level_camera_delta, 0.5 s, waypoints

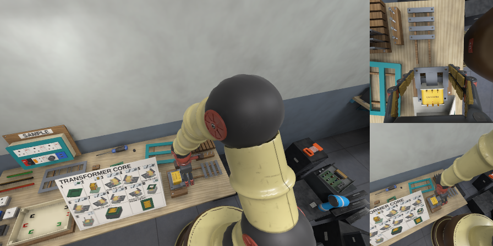R 13 807 339, 10 100 3, 25 0 -97, 95. Base. Camera 1665, 0 75 66, 100 0 0

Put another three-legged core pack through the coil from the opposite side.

R481502495500500503495 B500500500
